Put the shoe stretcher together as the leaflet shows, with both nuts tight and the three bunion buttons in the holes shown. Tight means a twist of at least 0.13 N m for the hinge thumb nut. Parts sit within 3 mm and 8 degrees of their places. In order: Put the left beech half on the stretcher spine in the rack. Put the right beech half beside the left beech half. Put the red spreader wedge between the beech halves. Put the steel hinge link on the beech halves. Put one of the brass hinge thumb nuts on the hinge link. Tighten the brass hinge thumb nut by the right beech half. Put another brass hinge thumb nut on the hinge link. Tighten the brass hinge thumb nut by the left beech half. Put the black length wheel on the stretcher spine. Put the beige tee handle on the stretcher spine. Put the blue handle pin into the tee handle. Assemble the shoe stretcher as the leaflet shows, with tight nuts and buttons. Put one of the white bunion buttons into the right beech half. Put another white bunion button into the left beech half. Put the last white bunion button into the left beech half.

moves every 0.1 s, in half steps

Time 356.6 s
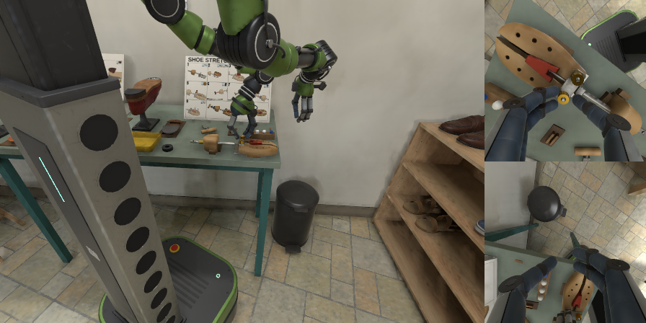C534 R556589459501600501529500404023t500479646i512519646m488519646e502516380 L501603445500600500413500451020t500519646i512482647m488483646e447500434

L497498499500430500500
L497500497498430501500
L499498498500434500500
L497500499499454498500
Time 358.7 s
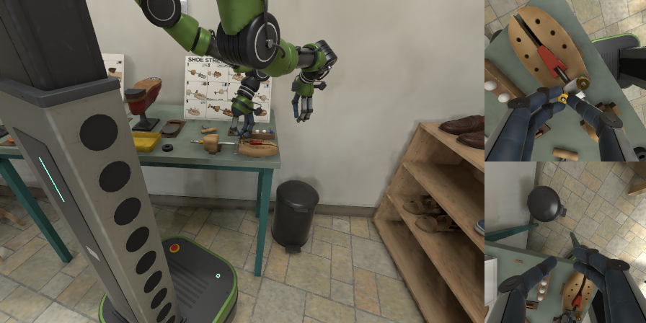C534 R556589459501600501529500404023t500479646i512519646m488519646e502516380 L501603445500600500425500434002t500510645i512488646m488494646e443502436

L498498501500554500500i500506498m500504498
L499496498500556500500t500493497
L500496500500556500500t500493497
L499496498500556500500t500493497i500505498m500504498
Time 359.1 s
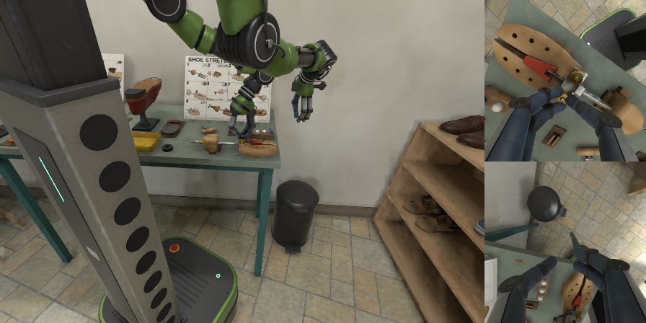C534 R556589459501600501529500404023t500479646i512519646m488519646e502516380 L500603445500600500407499463000t500509645i512489646m488495645e447499435

L499496498500554500500
L499494498502554499500
L501494497502554499500
L501496497500556500500
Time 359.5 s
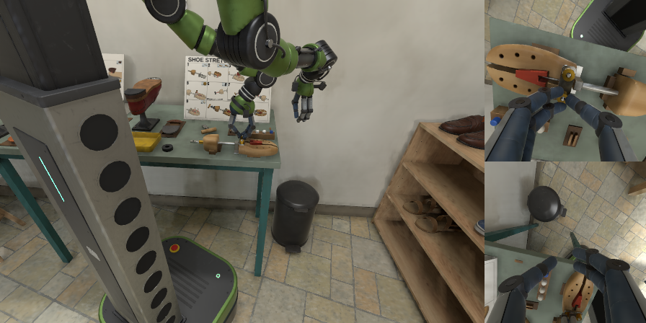C534 R556589459501600501529500404023t500479646i512519646m488519646e502516380 L500603445500600500400500495000t500509644i512489646m488495645e448499432

L502496499500556500500
L500496500500556500500
L500496500499554498500
L499496498499554498500
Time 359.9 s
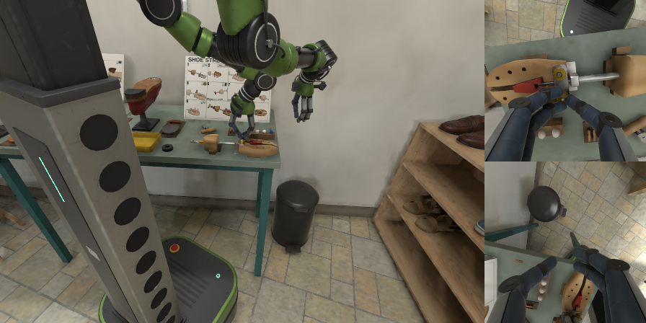C534 R556589459501600501529500404023t500479646i512519646m488519646e502516380 L501603446499600500404500529000t500508644i512489646m488496645e446501429

L499498498500556500500
L499498498502546499500
hold
hold
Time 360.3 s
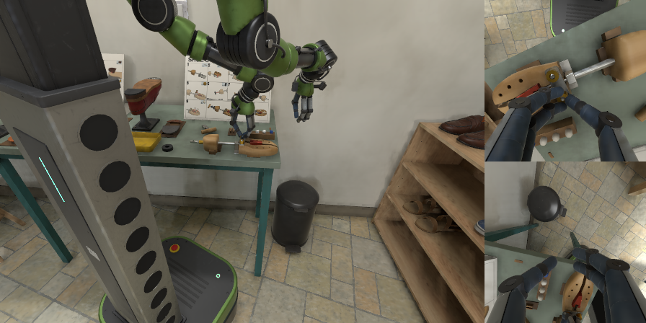C534 R556589459501600501529500404023t500479646i512519646m488519646e502516380 L501603446500600500414499551000t500508644i512489646m488496645e442504427

L498498496500502500500i500506498m500501500
hold
hold
hold
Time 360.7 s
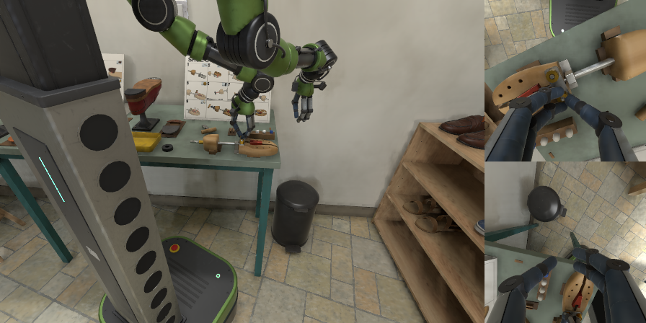C534 R556589459501600501529500404023t500479646i512519646m488519646e502516380 L501603446499600500414499552000t500508644i512490646m488497645e442504427

Lt500497499i500503499
Lt500499500i500499500
Lt500502500i500498500m500498500
Lt500503500i500497500m500496500
Lt500504500i500496500m500495500
Lt500507500i500493500m500487501
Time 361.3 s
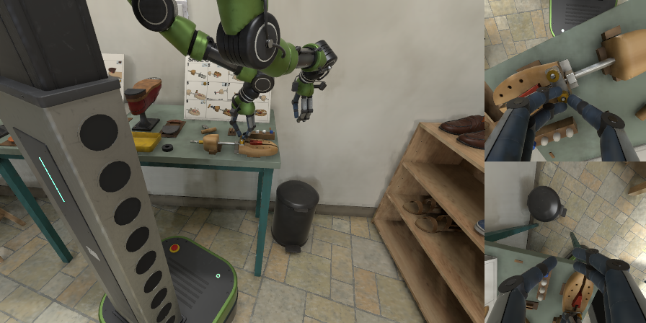C534 R556589459501600501529500404023t500479646i512519646m488519646e502516380 L501603446499600500415499552004t500512645i512486646m488496644e442503427

L497498497t500507500i500495500m500484502
Lt500506501m500482503
Lm500490502
Lm500498501
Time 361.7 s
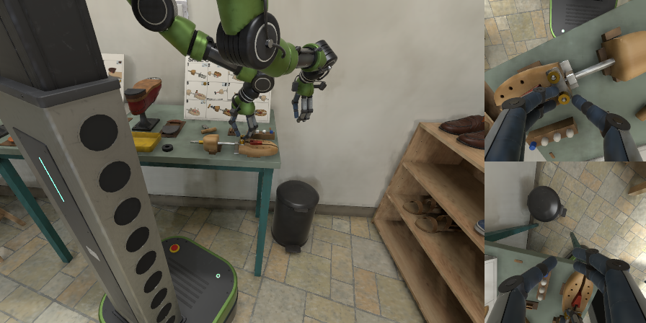C534 R556589459501600501529500404023t500479646i512519646m488519646e502516380 L501603445499600500414499552021t500519645i512482646m488479646e442504427

L496498502499486498500m500502500
L496498502499464498500m500503500
L497498499500444500500
L497500497500432500500
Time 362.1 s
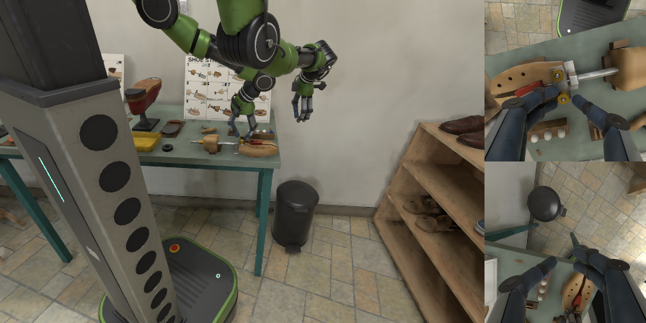C534 R556589459501600501529500404023t500479646i512519646m488519646e502516380 L501603445500600500405500531020t500519646i512482646m488482646e444502428

L497498497500430500500
L497498499500430500500
L497498499500430500500
L497498499500430500500
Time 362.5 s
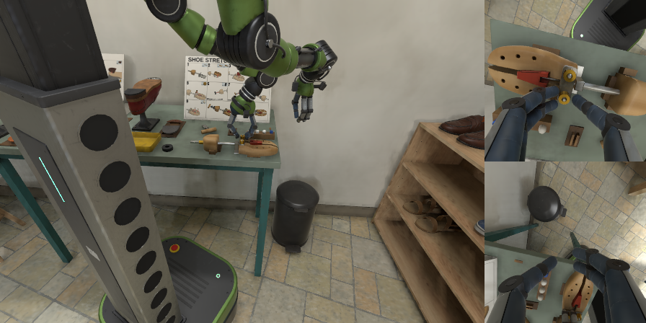C534 R556589459501600501529500404023t500479646i512519646m488519646e502516380 L501603445500600501401500487020t500519646i512482646m488482646e449498432

L497498497500430500500
L496498500500430500500
L495498498497430499500
L497498499497430499500
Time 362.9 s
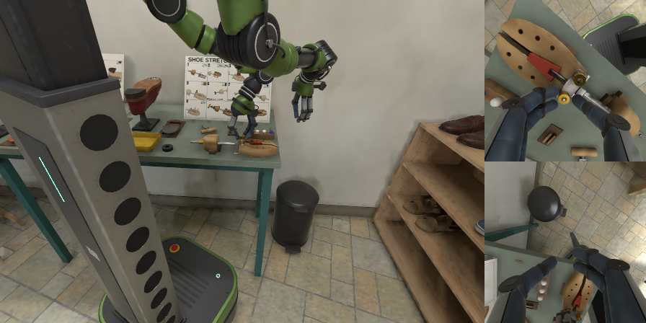C534 R556589459501600501529500404023t500479646i512519646m488519646e502516380 L501603445499600500416500446020t500519646i512482646m488482646e447499435

L497498499499430498500
L497498499500430500500
L497498497500444500500
L497498499499466498500
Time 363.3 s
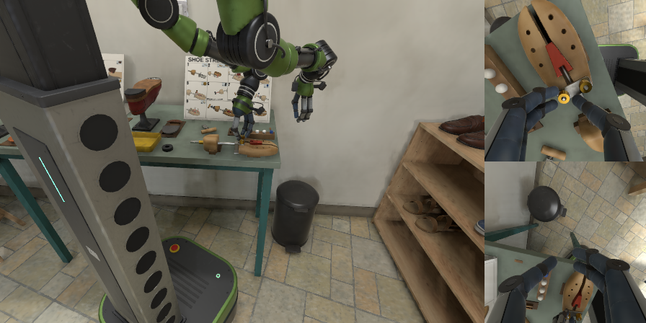C534 R556589459501600501529500404023t500479646i512519646m488519646e502516380 L501603445499600500443500418020t500519646i512482646m488482646e441503436

hold
L497500499
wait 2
Lt500495500i500504500m500504500
hold
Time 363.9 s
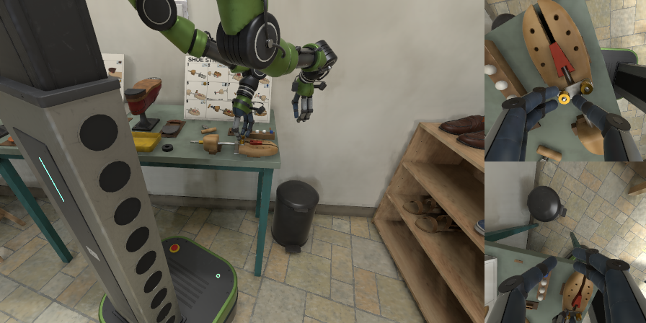C534 R556589459501600501529500404023t500479646i512519646m488519646e502516380 L501603445500600500446500416019t500518646i512483646m488483646e440504436

Lt500495500m500504500
Lt500495500i500504500m500504500
Lt500495500i500504500m500504500
Lt500495499m500504500
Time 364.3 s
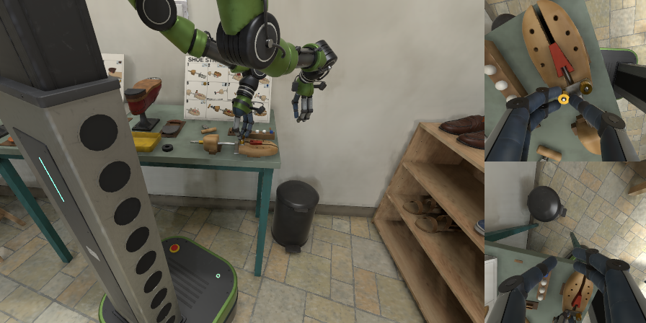C534 R556589459501600501529500404023t500479646i512519646m488519646e502516380 L501603445500600500445500416009t500513646i512487646m488487646e440504436

Lt500499499i500504500m500505500
Li500505500m500505500
L497500499500510500500i500499500m500505500
L497498499500528500500m500505500
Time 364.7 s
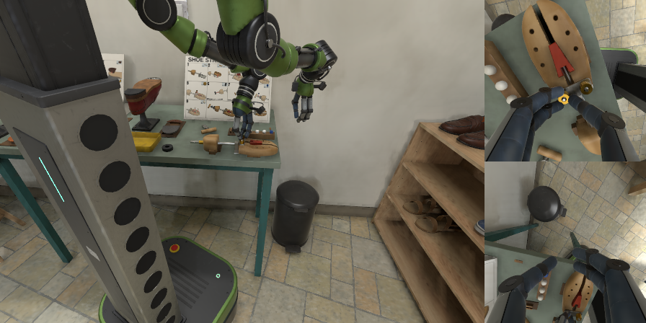C534 R556589459501600501529500404023t500479646i512519646m488519646e502516380 L501603445500600500444500417005t500513645i512490647m488492647e440504436

L497498499500544500500t500497499i500502499m500501499
L498498501500554500500t500493498i500506498m500503498
L498498501500556500500t500491497i500509498m500503498
L498498501500556500500i500507498m500503498
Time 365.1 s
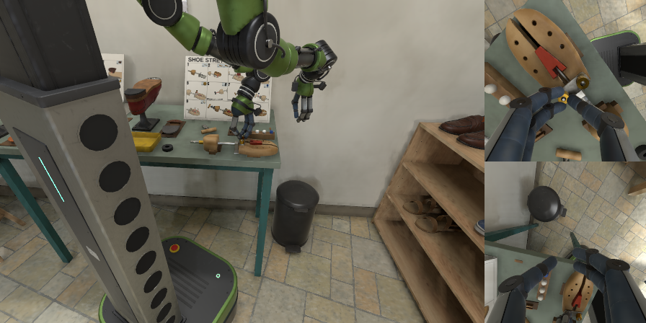C534 R556589459501600501529500404023t500479646i512519646m488519646e502516380 L501603445500600499422499437001t500511645i512490646m488495645e445501436

L500498500502554499500i500506498
L497498499502554499500t500494498i500506498
L500498500502554499500m500501500
L500498500500556500500
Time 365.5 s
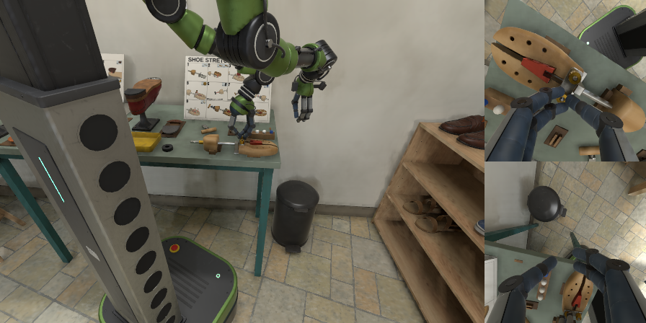C534 R556589459501600501529500404023t500479646i512519646m488519646e502516380 L500603445500600500406500466000t500508644i512491646m488499643e448499434

L500498500500556500500
L500498500500556500500t500495498i500506498m500499501
L500498500502554499500
L500498500502554499500m500499501
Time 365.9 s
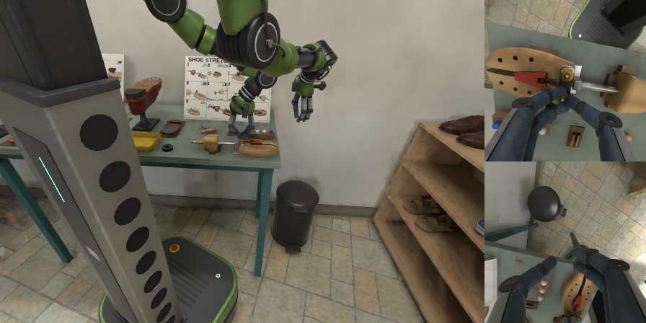C534 R556589459501600501529500404023t500479646i512519646m488519646e502516380 L500603445499600500400499500000t500508644i512493646m488501643e448499432

L499498498502554499500t500494498
L499498498500556500500
L499498498499556498500
L499498498499556498500
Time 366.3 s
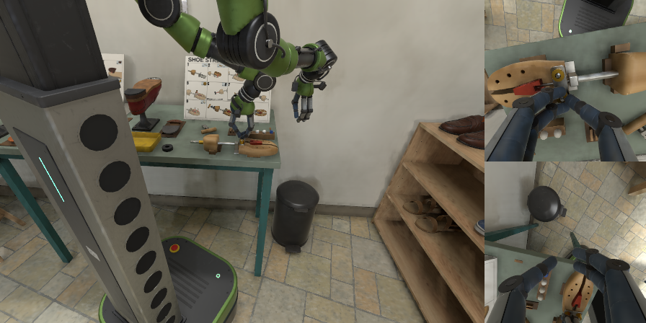C534 R556589459501600501529500404023t500479646i512519646m488519646e502516380 L500603446499600500406499534000t500508644i512493646m488501643e445502429

L499498498500544500500
L498498496500526500500
hold
L498498496
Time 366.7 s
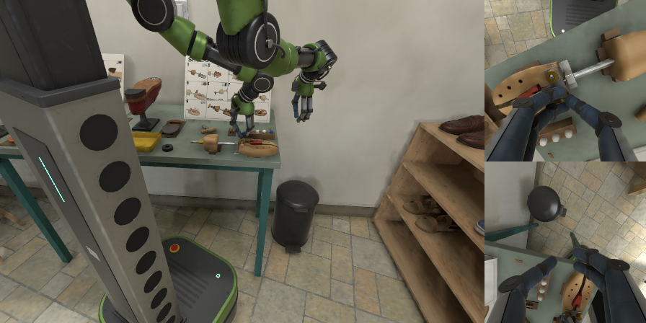C534 R556589459501600501529500404023t500479646i512519646m488519646e502516380 L500603446499600500414500551000t500508644i512492646m488501643e442504427

hold
hold
L497498499
hold
hold
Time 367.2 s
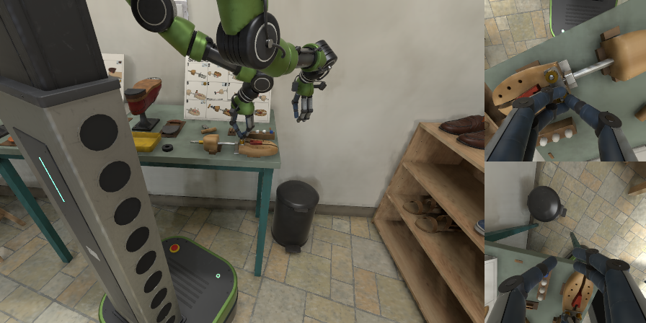C534 R556589459501600501529500404023t500479646i512519646m488519646e502516380 L500603446499600500414500552000t500508644i512492646m488500643e442504427

hold
L497498499
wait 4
Lt500499499i500502498m500495501
Lt500507501i500495500m500487503
Lt500511501i500490500m500482503
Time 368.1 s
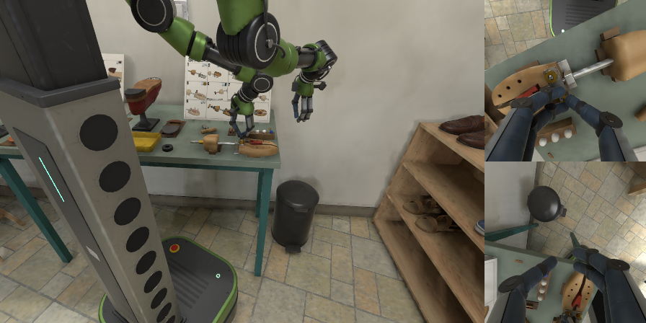C534 R556589459501600501529500404023t500479646i512519646m488519646e502516380 L500603446499600500414500551000t500510644i512490646m488499643e441504427

Lt500512502i500490501m500481504
Lt500507500i500492500m500480504
Lt500503500i500495500m500483503
Li500499500m500491501
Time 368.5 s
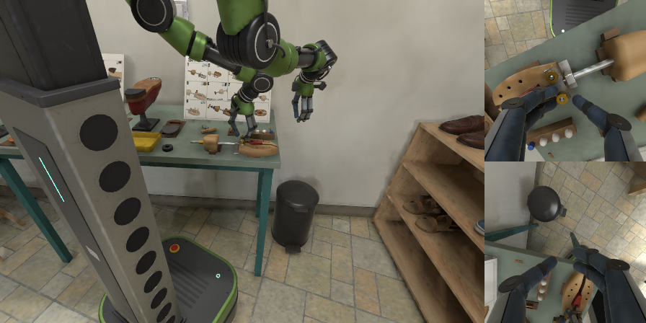C534 R556589459501600501529500404023t500479646i512519646m488519646e502516380 L500603446500600500414500552023t500519645i512481647m488478647e441504427

L497498499500496500500m500500501
L497498499500474500500m500504500
L499498498500450500500i500501500
L501498497500434500500m500503499
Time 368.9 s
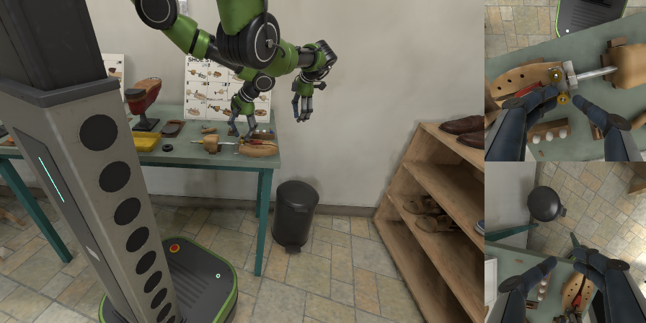C534 R556589459501600501529500404023t500479646i512519646m488519646e502516380 L501603445500600500406500534021t500519645i512481647m488480647e444502428

L499498498500430500500
L497498497500430500500m500501500
L495498498500430500500
L496498500500430500500
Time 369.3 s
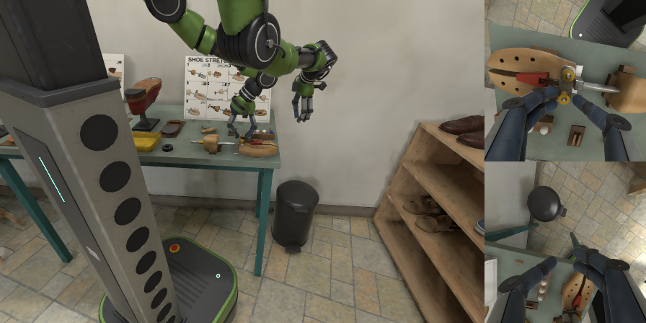C534 R556589459501600501529500404023t500479646i512519646m488519646e502516380 L501603445500600500400500491021t500519645i512482647m488481647e448499432

L496498500500430500500
L497498499500430500500
L497498497499430498500
L497498497499430498500
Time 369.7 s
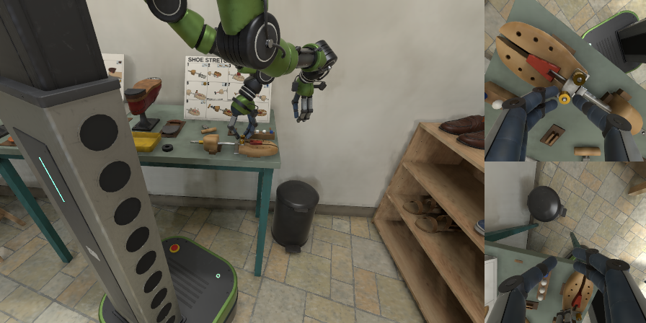C534 R556589459501600501529500404023t500479646i512519646m488519646e502516380 L501603445500600501414500450021t500519645i512482647m488482647e448499435

L497498497499430498500
L497498499499430498500
L497498499498436501500
L497498499498458501500
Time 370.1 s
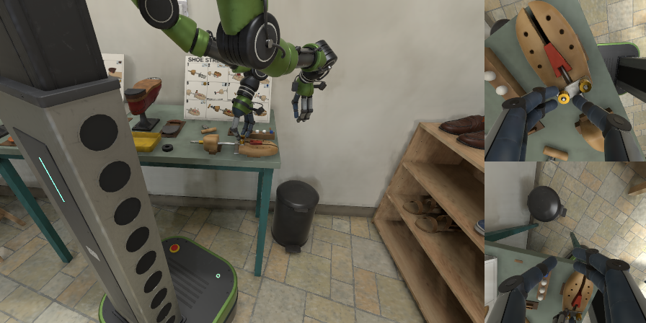C534 R556589459501600501529500404023t500479646i512519646m488519646e502516380 L501603445499600500441500419021t500519645i512482647m488482647e441503436

hold
L497500499
hold
hold
Lt500496500i500505500m500505500
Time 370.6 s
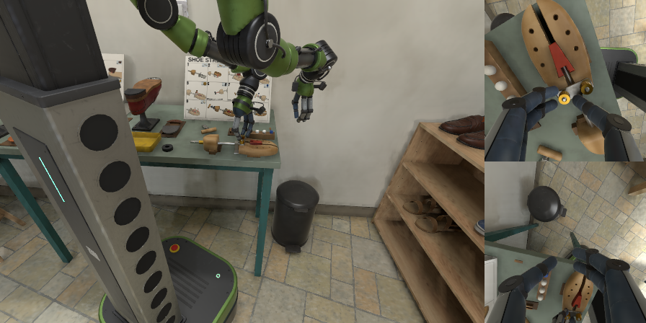C534 R556589459501600501529500404023t500479646i512519646m488519646e502516380 L501603445499600500445499416021t500519645i512482647m488482647e440503437

hold
Lt500496500i500505500m500506500
Lt500496500i500505500m500506500
Lt500496500i500505500m500506500
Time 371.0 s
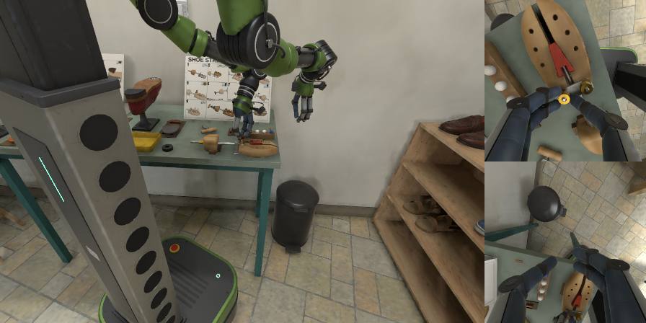C534 R556589459501600501529500404023t500479646i512519646m488519646e502516380 L501603445499600500445499417011t500515645i512486647m488487647e440503437

Lt500496500i500506500m500506500
Lt500495500i500506500m500506500
Lt500495500i500506500m500505500
L498500501500504500500t500495500i500503500
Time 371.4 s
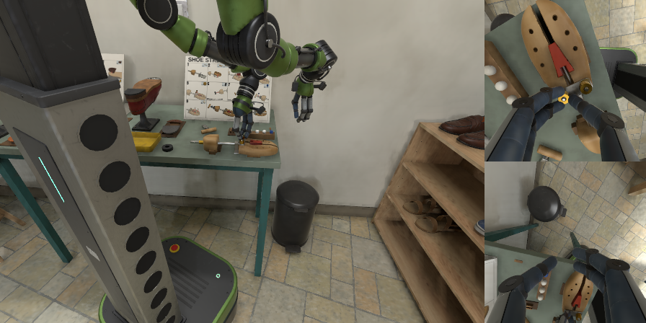C534 R556589459501600501529500404023t500479646i512519646m488519646e502516380 L501603445499600500445499417003t500513646i512491647m488494647e440503436

L496500502502520499500t500493499i500501499
L496500502502538499500t500493499
L498502501501550497500t500495498i500506498m500504498
L499502503500554500500t500493496i500509497m500506497
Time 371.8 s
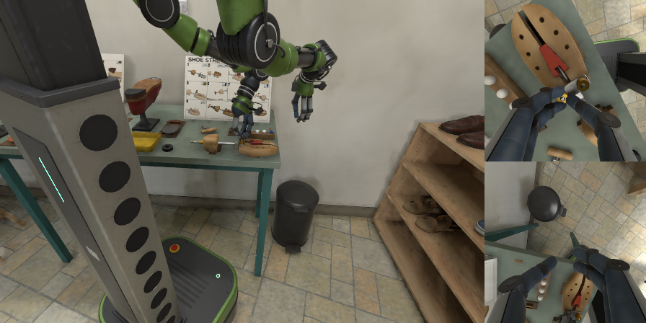C534 R556589459501600501529500404023t500479646i512519646m488519646e502516380 L501603445499600500430500428000t500509646i512490647m488495647e443502436

L501500502500554500500t500491495i500512496m500508496
L500500500500556500500m500505498
L500500500502556499500
L498500501502556499500i500508497m500501500
